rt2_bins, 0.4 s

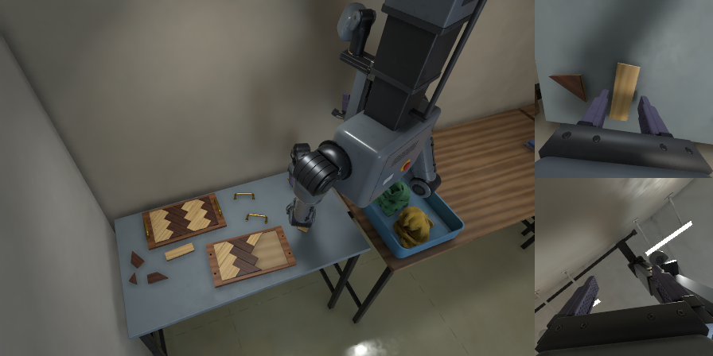R 267 -230 557, 17 13 98, -8 99 -12, 94. L 356 -72 44, 0 1 -100, 32 95 1, 52. Camera -336 798 1305, 48 -46 -75, -66 -75 4

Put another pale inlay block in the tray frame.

0 128 128 128 128 128 128 0 129 127 121 128 128 128 113
